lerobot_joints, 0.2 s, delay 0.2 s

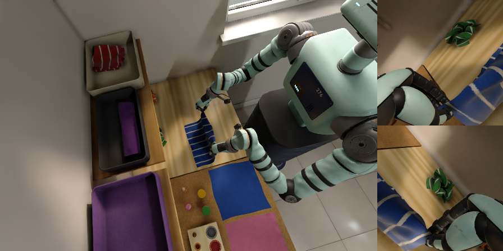R joints 22 18 -17 122 50 -118 64, 451 -157 155, 1 0 -100, 99 11 1, 0, tips 13 31 105, 18 42 105, 3 42 106. L joints 33 22 -36 118 52 -121 89, 446 82 154, 1 0 -100, -100 7 -1, 0, tips 14 -34 103, 18 -47 104, 3 -46 104. Torso joints 299. Base. Camera 569 264 955, -3 -40 -92, -97 22 -7
{"right_j1.pos": 21.8, "right_j2.pos": 18.0, "right_j3.pos": -17.1, "right_j4.pos": 121.6, "right_j5.pos": 50.3, "right_j6.pos": -117.9, "right_j7.pos": 64.2, "right_grip.pos": 0, "right_thumb_x.pos": 12.7, "right_thumb_y.pos": 30.7, "right_thumb_z.pos": 105.3, "right_index_x.pos": 18.4, "right_index_y.pos": 42.0, "right_index_z.pos": 105.4, "right_middle_x.pos": 2.8, "right_middle_y.pos": 41.8, "right_middle_z.pos": 105.5, "left_j1.pos": 33.3, "left_j2.pos": 21.9, "left_j3.pos": -36.4, "left_j4.pos": 118.1, "left_j5.pos": 51.7, "left_j6.pos": -121.5, "left_j7.pos": 89.0, "left_grip.pos": 0, "left_thumb_x.pos": 14.0, "left_thumb_y.pos": -34.2, "left_thumb_z.pos": 102.6, "left_index_x.pos": 18.0, "left_index_y.pos": -46.8, "left_index_z.pos": 104.3, "left_middle_x.pos": 3.1, "left_middle_y.pos": -46.1, "left_middle_z.pos": 104.1, "t1.pos": 298.9, "forward.pos": 0.0, "left.pos": 0.0, "turn_left.pos": 0.0}

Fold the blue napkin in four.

{"right_j1.pos": 16.6, "right_j2.pos": 17.9, "right_j3.pos": -18.8, "right_j4.pos": 123.2, "right_j5.pos": 49.9, "right_j6.pos": -118.6, "right_j7.pos": 64.9, "right_grip.pos": 0, "right_thumb_x.pos": 13.5, "right_thumb_y.pos": 43.7, "right_thumb_z.pos": 101.2, "right_index_x.pos": 17.1, "right_index_y.pos": 34.2, "right_index_z.pos": 102.3, "right_middle_x.pos": 3.4, "right_middle_y.pos": 37.5, "right_middle_z.pos": 103.2, "left_j1.pos": 29.3, "left_j2.pos": 21.6, "left_j3.pos": -38.7, "left_j4.pos": 118.8, "left_j5.pos": 52.4, "left_j6.pos": -122.7, "left_j7.pos": 90.9, "left_grip.pos": 0, "left_thumb_x.pos": 13.9, "left_thumb_y.pos": -38.7, "left_thumb_z.pos": 100.9, "left_index_x.pos": 17.4, "left_index_y.pos": -43.0, "left_index_z.pos": 103.5, "left_middle_x.pos": 3.2, "left_middle_y.pos": -44.9, "left_middle_z.pos": 103.6, "t1.pos": 299.5, "forward.pos": -0.2, "left.pos": -0.2, "turn_left.pos": 0.0}
